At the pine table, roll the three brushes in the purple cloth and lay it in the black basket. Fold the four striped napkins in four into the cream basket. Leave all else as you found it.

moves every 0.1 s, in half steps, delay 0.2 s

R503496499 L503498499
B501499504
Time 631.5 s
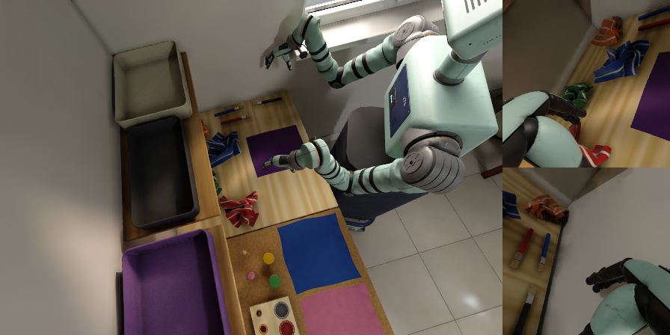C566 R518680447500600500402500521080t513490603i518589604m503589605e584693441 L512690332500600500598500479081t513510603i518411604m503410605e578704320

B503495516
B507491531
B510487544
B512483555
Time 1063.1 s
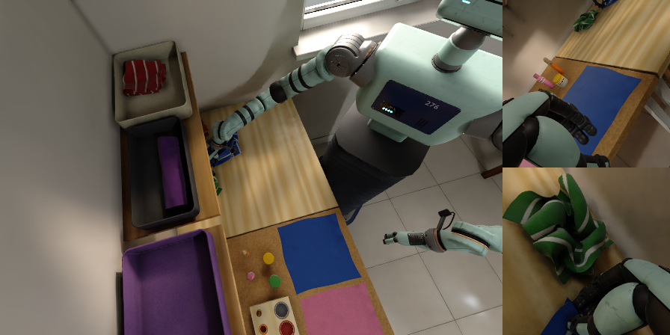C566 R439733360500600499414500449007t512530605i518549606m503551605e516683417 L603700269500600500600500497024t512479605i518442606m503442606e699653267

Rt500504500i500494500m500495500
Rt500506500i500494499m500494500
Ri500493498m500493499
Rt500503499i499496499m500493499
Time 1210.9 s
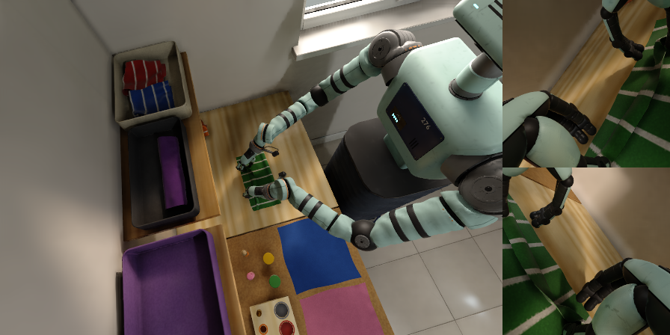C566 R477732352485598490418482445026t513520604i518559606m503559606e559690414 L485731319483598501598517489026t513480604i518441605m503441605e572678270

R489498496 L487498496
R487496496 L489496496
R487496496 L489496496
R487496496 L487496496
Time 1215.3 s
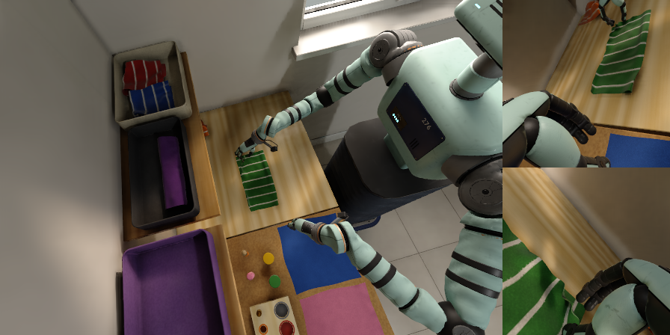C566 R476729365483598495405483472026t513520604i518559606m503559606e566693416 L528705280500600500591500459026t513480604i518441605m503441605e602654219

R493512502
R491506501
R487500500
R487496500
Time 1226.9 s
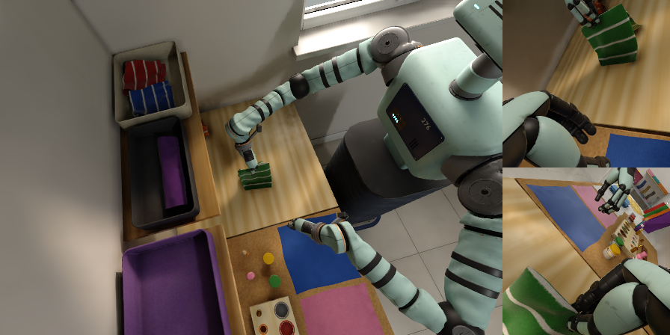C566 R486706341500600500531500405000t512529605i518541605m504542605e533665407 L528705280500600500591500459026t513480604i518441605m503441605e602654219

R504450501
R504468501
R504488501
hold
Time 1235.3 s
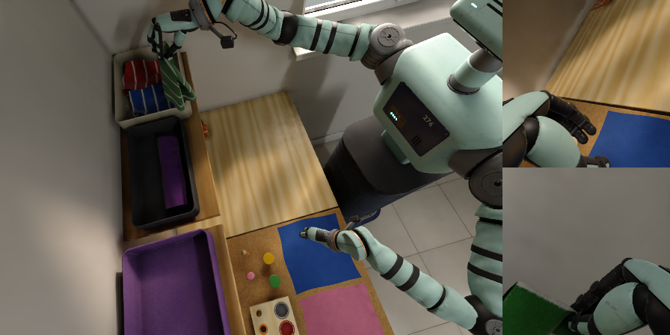C566 R441588363440578485424438481000t512529605i518541605m504542605e517616419 L539705273500600500596500472026t513480604i518441605m503441605e619654222

R509498543500508500500 B498495522
R510496546500510500500 B498495522
R508496545500510500500 B498494522
R507496547500510500500 B498494523
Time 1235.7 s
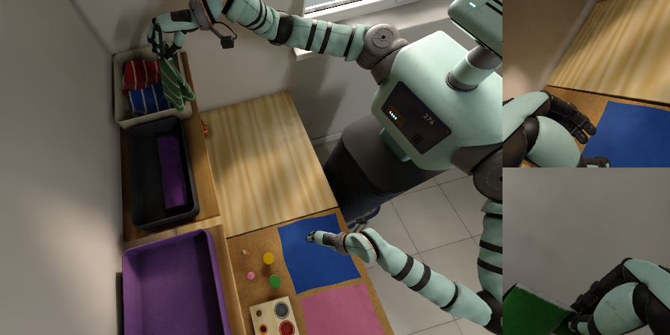C566 R441588362440578485424438481000t512529605i518541605m504542605e514617421 L544705270500600500598500478026t513480604i518441605m503441605e627655224

R507496549500510500500 B499494524
R507498549501510498500 B499494524
R507498549501510498500 B498494523
R509498549500510500500 B498494524
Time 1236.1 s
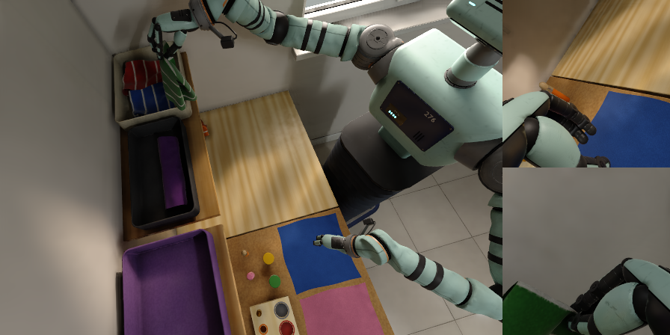C566 R441588363440578485424438482000t512529605i518541605m504542605e510617422 L550705267500600500599500485026t513480604i518441605m503441605e636655228

R512494551500510500500 B498494524
R510496550500510500500 B498494524
R509496549500510500500 B498494524
R507498549500510500500 B498494525
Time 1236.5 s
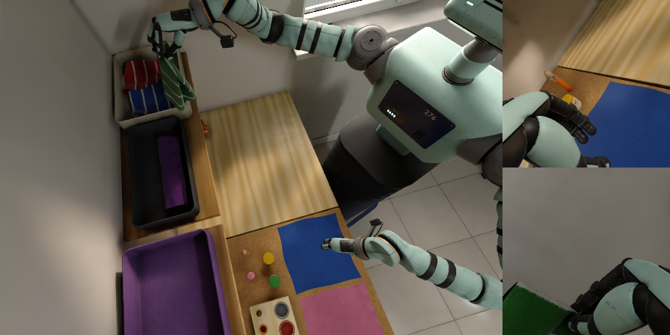C566 R441588363440579485424438482000t512529605i518541605m504542605e507618424 L556705265500600500600500492026t513480604i518441605m503441605e645654232

R507498547502510501500 B498494525
R509496547500510500500 B498494524
R509496549501510498500 B498494523
R509496549501510498500 B498494523
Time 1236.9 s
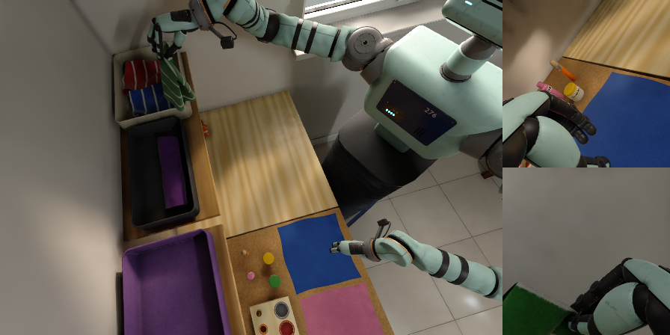C566 R441588363439578485424438481000t512529605i518541605m504542605e504617425 L562705263500600500600500500026t513480604i518441605m503441605e654655237

R508496545500508500500 B498494523
R508498545500508500500 B498495523
R508498545500510500500 B499495522
R509496543500510500500 B499495521
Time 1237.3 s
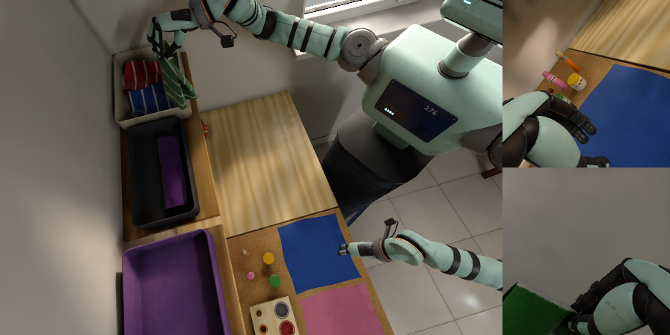C566 R441588363440578485424438481000t512529605i518541605m504542605e501616427 L568705262500600500600500507026t513480604i518441605m503441605e661655242

R505496540500508500500 B498495520
R507496541502508501500 B498495519
R509496541500508500500 B499495519
R508496539501508498500 B499495518
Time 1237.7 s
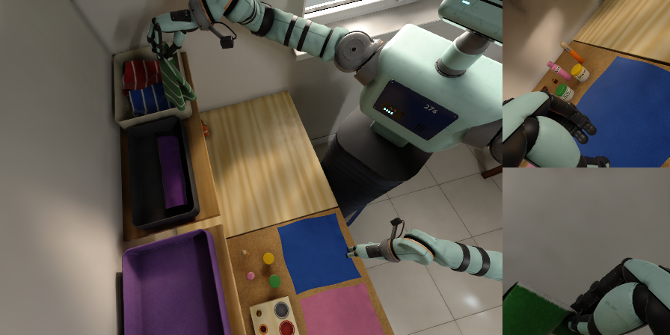C566 R440588363440578485424438481000t512529605i518541605m504542605e500615429 L574705260500600500599500514026t513480604i518441605m503441605e668655247

R506496534501508498500 B498496517
R506496532500506500500 B498496517
R509496530500506500500 B499496516
R507498530500506500500 B499496514
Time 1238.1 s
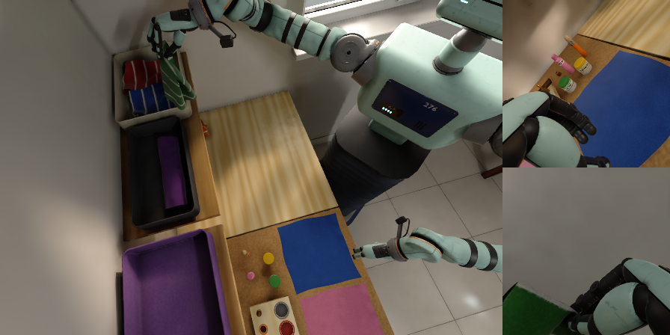C566 R440588363440579485424438482000t512529605i518541605m504542605e499612431 L579705260500600500598500519026t513480604i518441605m503441605e674655252

R506498527500506500500e514492522 B499497513
R506496525500506500500e513492519 B499497512
R506496521502504501500e508498513 B499497511
R506496521502504501500 B499498509
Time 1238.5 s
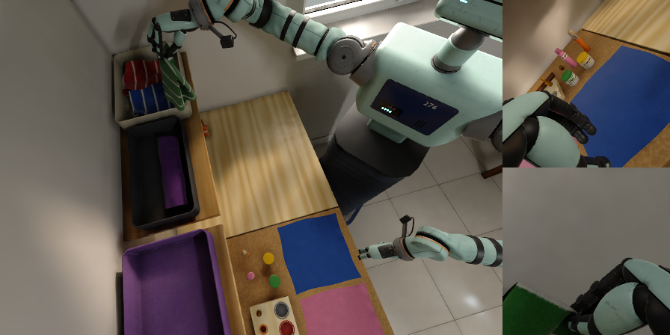C566 R440588363440578485424438482000t512529605i518541605m504542605e498610433 L583705260500600500597500523026t513480604i518441605m503441605e678655256

R504496518500504500500 B500498508
R506498515500504500500 B500498507
R504498514 B499499506
R504496512500502500500 B499499505
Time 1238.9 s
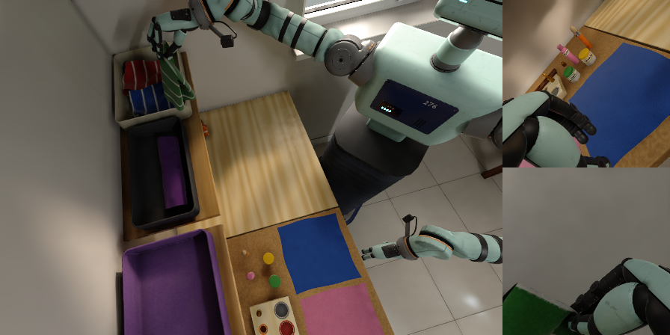C566 R441588363440578485424438481000t512529605i518541605m504542605e497611432 L585705260500600500597500526026t513480604i518441605m503441605e681655259

R506496508 B500499504
R504496506
hold
hold
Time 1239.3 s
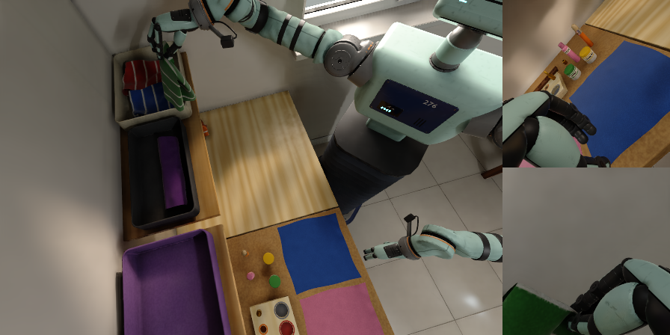C566 R441588363440578485424438481000t512529605i518541605m504542605e495613431 L587705260500600500596500527026t513480604i518441605m503441605e682655261

hold
hold
hold
hold
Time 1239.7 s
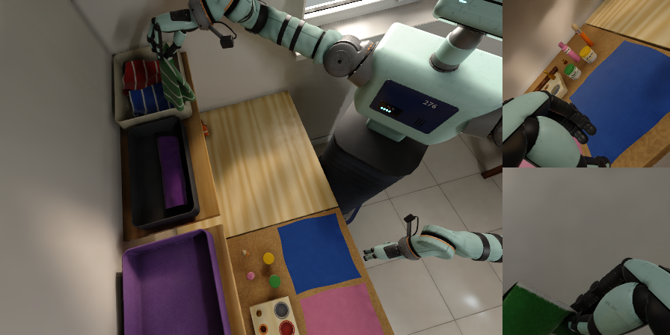C566 R440588363440579485424438481000t512529605i518541605m504542605e495613431 L587705260500600500596500527026t513480604i518441605m503441605e682655261

hold
hold
hold
hold
